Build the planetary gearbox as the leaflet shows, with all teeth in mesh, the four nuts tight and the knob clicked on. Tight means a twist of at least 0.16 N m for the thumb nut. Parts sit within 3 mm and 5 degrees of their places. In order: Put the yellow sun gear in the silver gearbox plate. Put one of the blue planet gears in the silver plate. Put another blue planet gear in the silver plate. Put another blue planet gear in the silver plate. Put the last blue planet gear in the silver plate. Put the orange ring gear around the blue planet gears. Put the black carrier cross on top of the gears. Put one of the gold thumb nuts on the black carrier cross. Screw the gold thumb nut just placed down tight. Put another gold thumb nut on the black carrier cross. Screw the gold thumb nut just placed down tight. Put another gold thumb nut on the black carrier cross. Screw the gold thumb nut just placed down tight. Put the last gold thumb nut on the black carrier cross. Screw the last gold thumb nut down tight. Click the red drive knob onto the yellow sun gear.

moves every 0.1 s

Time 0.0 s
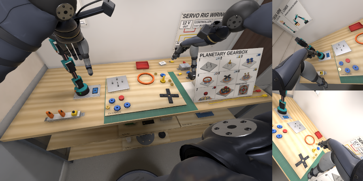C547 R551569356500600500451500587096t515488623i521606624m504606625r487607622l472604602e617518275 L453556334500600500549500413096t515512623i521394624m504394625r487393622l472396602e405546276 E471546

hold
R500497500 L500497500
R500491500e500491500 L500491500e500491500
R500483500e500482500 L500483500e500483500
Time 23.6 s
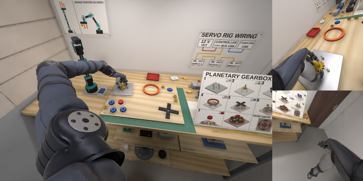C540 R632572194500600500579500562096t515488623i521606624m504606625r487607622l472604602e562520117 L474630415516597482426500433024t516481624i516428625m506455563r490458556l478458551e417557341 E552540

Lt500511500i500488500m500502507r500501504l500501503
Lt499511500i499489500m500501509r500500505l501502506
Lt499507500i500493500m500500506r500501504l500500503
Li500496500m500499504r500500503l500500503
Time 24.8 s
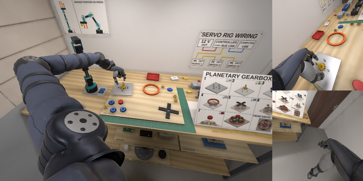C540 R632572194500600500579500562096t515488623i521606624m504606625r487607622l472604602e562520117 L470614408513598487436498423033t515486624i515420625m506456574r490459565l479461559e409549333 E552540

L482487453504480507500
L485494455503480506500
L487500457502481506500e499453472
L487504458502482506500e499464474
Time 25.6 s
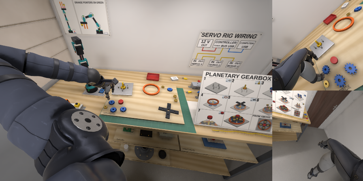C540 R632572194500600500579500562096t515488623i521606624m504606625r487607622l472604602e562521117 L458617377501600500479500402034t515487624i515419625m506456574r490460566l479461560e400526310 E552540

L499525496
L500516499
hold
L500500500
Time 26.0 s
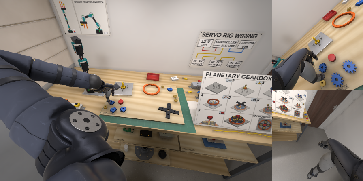C540 R632572194500600500579500562096t515488623i521606624m504606625r487607622l472604602e562520117 L458624375500600500481500402034t515487624i515419625m506456574r490460566l479461560e399530312 E552540

hold
hold
hold
L499500500
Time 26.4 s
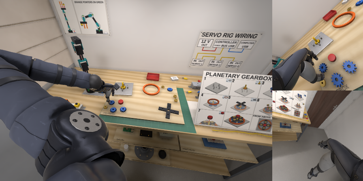C540 R632572194500600500579500562096t515488623i521606624m504606625r487607622l472604602e562520117 L458624376500600500481500402034t515487624i515419625m506456574r490460566l479461560e399530312 E552540

L499500500
hold
hold
L499511502500502500500
L498521503500503500500
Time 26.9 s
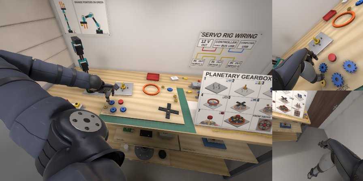C540 R632572194500600500579500562096t515488623i521606624m504606625r487607622l472604602e562520117 L458625376500600500480500402034t515487624i515419625m506456574r490460566l479461560e399531313 E552540

L499522503
L500517501
L501510500
hold
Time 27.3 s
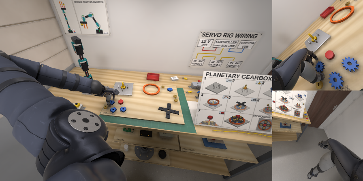C540 R632572194500600500579500562096t515488623i521606624m504606625r487607622l472604602e562520117 L458633377500600500479500402034t515487624i515419625m506456574r490460566l479461560e400535316 E552540

hold
hold
Lt500495500i500504500
Li500505500
Lt500495500i500505500
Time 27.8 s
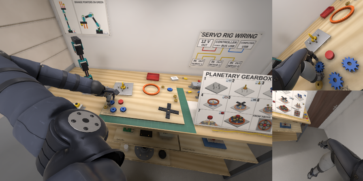C540 R632572194500600500579500562096t515488623i521606624m504606625r487607622l472604602e562520117 L458633377500600500479500402030t515484624i515422625m506456574r490460566l479461560e400535316 E552540

Lt500496500i500505500
Lt500497500i500505500
Lt500497500i500505500
Lt500497500i500505500
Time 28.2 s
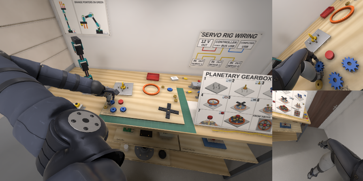C540 R632572194500600500579500562096t515488623i521606624m504606625r487607622l472604602e562520117 L458633377500600500479500402023t515480624i515428625m506456574r490460566l479461560e400535316 E552540

Lt500496500i500505500
Lt500501500i500501500
Lt500492499i501508499m500500499r500500499l500500499
Lt501484497i502516496m500500497r500500497l500500497
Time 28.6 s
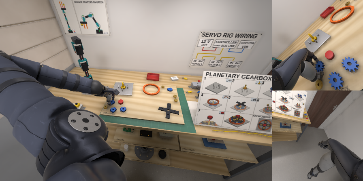C540 R632572194500600500579500562096t515488623i521606624m504606625r487607622l472604602e562520117 L458633377500600500479500402020t515479624i515431625m506456573r490460565l479461559e400535316 E552540

Lt502477494i503522493l501500497
Lm500500497r500500497
L500498500t502476494i503522493m500500497r500500497l501499498
L500489500m500500497l500500498
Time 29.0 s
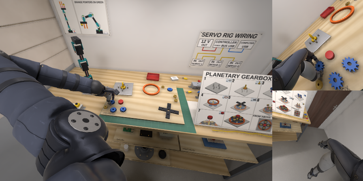C540 R632572194500600500579500562096t515488623i521606624m504606625r487607622l472604602e562520117 L458632377500600500479500402018t515477624i515432625m507456569r490460561l479460556e400535316 E552540

L499478500m500500497r500500497l500500498
L500467500m500500497r500500497l500500498
L502460504500499500500
L504461519500497500500m500500497r500499498l500499498
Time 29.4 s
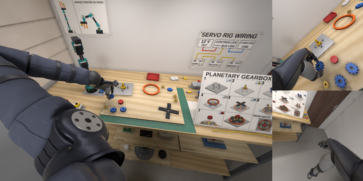C540 R632572194500600500579500562096t515488623i521606624m504606625r487607622l472604602e562520117 L458620377500600500479500402018t515477624i515432625m507456566r490460559l479460553e400527312 E552540

L507468535500495500500
L509482548500494500500
L509494554500493500500m500499498r499499499l500499499
L508501556500494500500
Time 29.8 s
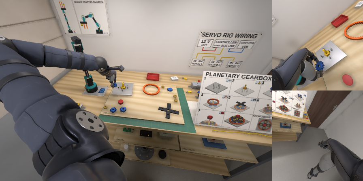C540 R632572194500600500579500562096t515488623i521606624m504606625r487607622l472604602e562520117 L462611398500600500489500401018t515477624i515432625m507455563r490459557l478459552e405529321 E552540

L507505553500494500500
L506513541501496500500r500499499l500499499
L503521527501497500500
L501522514
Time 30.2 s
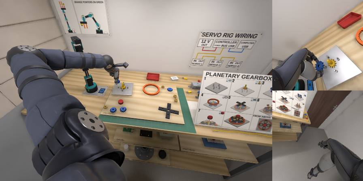C540 R632572194500600500579500562096t515488623i521606624m504606625r487607622l472604602e562520117 L464617414500600499494499400018t515477624i515432625m507455562r490458556l478458551e411540332 E552540

L501519506
L501512501
hold
hold
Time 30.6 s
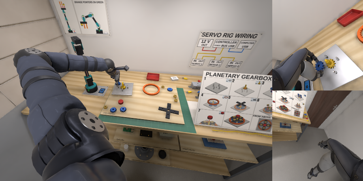C540 R632572194500600500579500562096t515488623i521606624m504606625r487607622l472604602e562520117 L464621415500600500494500400018t515477624i515432625m507455562r490458556l478458551e412543335 E552540

L499499500
hold
L500500500500502500500
L500502500499504500500
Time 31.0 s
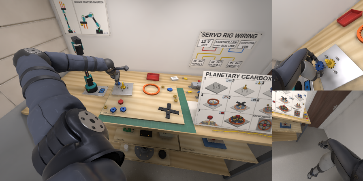C540 R632572194500600500579500562096t515488623i521606624m504606625r487607622l472604602e562520117 L464621415500600500492500400018t515477624i515432625m507455562r490458556l478458551e412543334 E552540

L500505500
L500509500
L500510499t501477493r500499500
L500509499
